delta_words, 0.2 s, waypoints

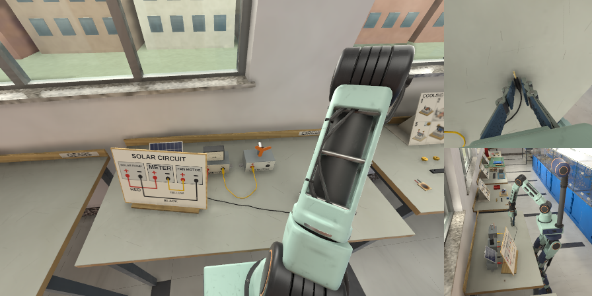R 377 708 378, 0 100 0, 77 0 -64, 19. Base. Camera 729, 0 71 71, 100 0 0

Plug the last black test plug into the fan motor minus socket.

R down 2 near 1 tipaway 0 close 18
